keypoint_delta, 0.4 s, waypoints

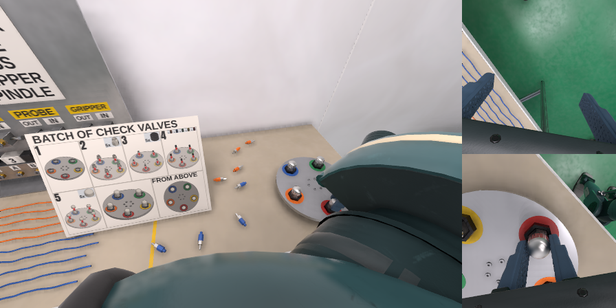R 301 453 261, 0 100 0, -36 0 -93, 27. L -467 267 -149, 0 100 0, -51 0 -86, 110. Base. Head -34 45. Camera 532, 0 70 71, 100 0 0

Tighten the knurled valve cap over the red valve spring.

R500501500506500513495499485 L500500501499499499501501498 B500500500 E504500
